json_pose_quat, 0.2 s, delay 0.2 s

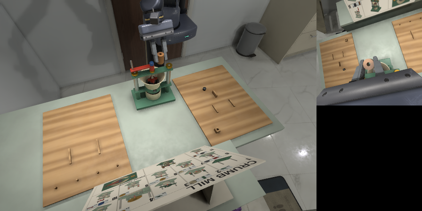R 559 -256 1154, 46 0 -89, -1 -100 0, 25. Base. Camera 1036 -458 1582, -53 22 -82, 37 93 0
{"arm": {"position": [0.559, -0.256, 1.154], "rotation": [0.001, -0.972, 0.004, -0.235], "gripper": 0.025}, "base": [0.000, 0.000, 0.000]}

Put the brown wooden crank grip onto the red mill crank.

{"arm": {"position": [0.513, -0.314, 1.156], "rotation": [0.018, -0.973, -0.014, -0.230], "gripper": 0.000}}
